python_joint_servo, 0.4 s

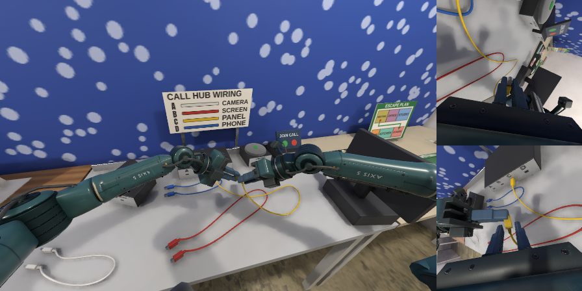R joints 78 74 -87 124 -94 37 45, 451 -179 141, 44 60 -67, 21 -80 -57, 24. L joints 73 14 -80 84 -83 42 -113, 481 -156 136, 4 -82 -56, 15 -55 82, 11. Torso joints 355. Base. Camera 117 -18 505, 83 -17 -53, -20 -98 0
right.servo_j([1.367, 1.284, -1.519, 2.163, -1.633, 0.653, 0.791])
right.gripper.move(0.024)
left.servo_j([1.269, 0.249, -1.405, 1.464, -1.441, 0.730, -1.976])
left.gripper.move(0.011)
torso.move(0.355)
base.move(0.000, 0.000, 0.000)

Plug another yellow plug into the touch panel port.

right.servo_j([1.353, 1.251, -1.527, 2.147, -1.675, 0.639, 0.822])
left.servo_j([1.268, 0.249, -1.404, 1.464, -1.440, 0.730, -1.977])
left.gripper.move(0.000)
